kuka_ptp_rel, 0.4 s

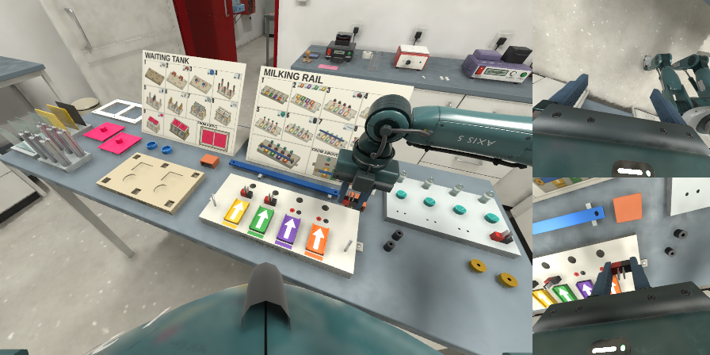R joints 91 51 -94 115 -91 86 85, 411 -197 95, 0 0 -100, -37 -93 0, 31. L joints 94 115 -72 127 -78 108 2, 217 471 206, 0 0 -100, -19 -98 0, 110. Torso joints 404. Base. Head 0 45. Camera 110 0 474, 70 0 -71, 0 -100 0

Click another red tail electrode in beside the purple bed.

R: PTP_REL {A1 0.08, A2 -15.71, A3 0.63, A4 -6.33, A5 0.74, A6 0.28, A7 9.36}
R: GRIP(21.0)
